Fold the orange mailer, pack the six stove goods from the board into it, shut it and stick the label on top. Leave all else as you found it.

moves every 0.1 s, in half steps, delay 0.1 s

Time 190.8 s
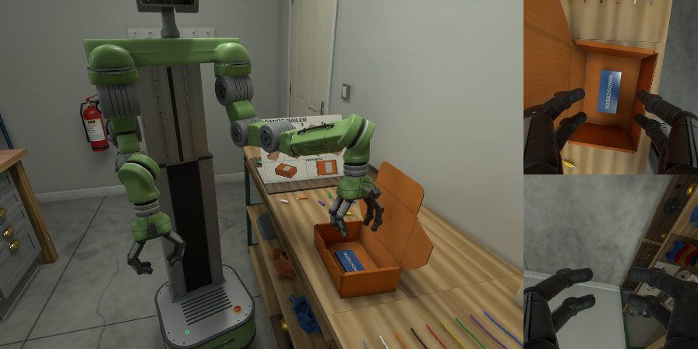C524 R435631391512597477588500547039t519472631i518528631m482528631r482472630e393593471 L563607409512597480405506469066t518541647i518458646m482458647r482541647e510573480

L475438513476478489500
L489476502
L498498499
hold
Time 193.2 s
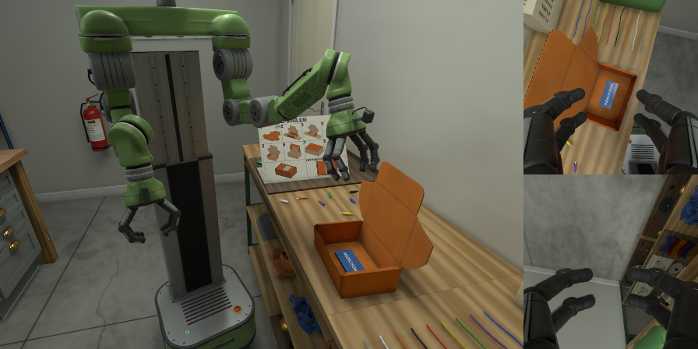C524 R435606391512597477588500547039t519472631i518528631m482528631r482472630e393569471 L559572410522593469411506456066t518541647i518458646m482459647r482541647e506549484

R499474502e501474498 L497472501e499476497
R499476502e501476498 L498474503e498476499
R499482502e500478500 L498480503e500480500
Re499484502 Le499486502
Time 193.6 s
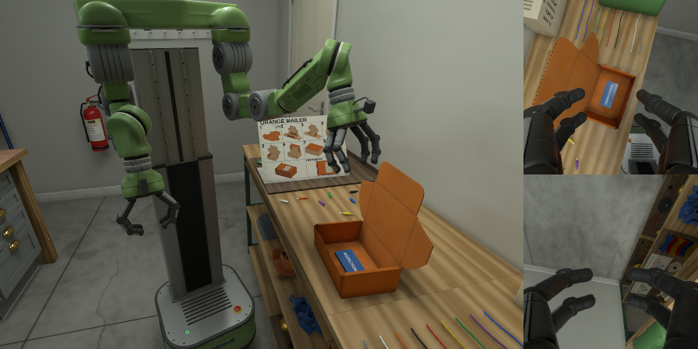C524 R435601391512597477588500547039t519472631i518528631m482528631r482472630e393563471 L559566410522593469411506456066t518541647i518458646m482459647r482541647e506544484

R498496503
hold
hold
hold
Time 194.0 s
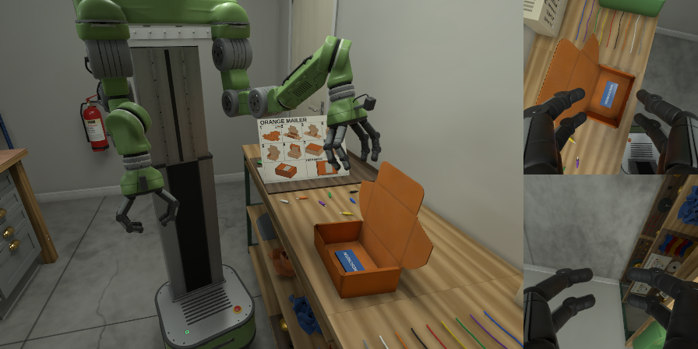C524 R435600391512597477588500547039t519472631i518528631m482528631r482472630e393562471 L559566410522593469410506456066t518541647i518458646m482459647r482541647e505544485

B499500500
B493502501
B483505502
B472508504
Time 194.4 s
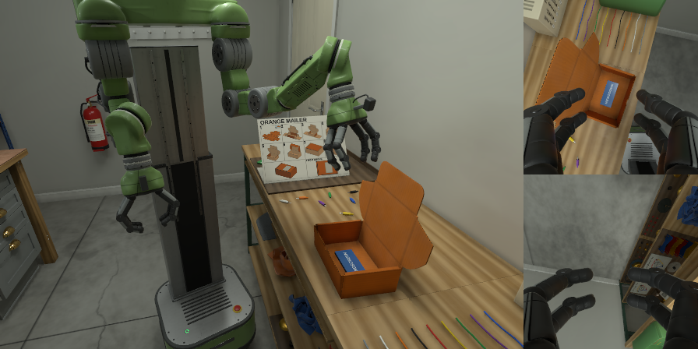C524 R435601393512597477588500548039t519472631i518528631m482528631r482472630e392562474 L559567412522593470411506456066t518541647i518458646m482459647r482541647e505544488

R497494512 B462511505
B453513506
B445515506
B440517508
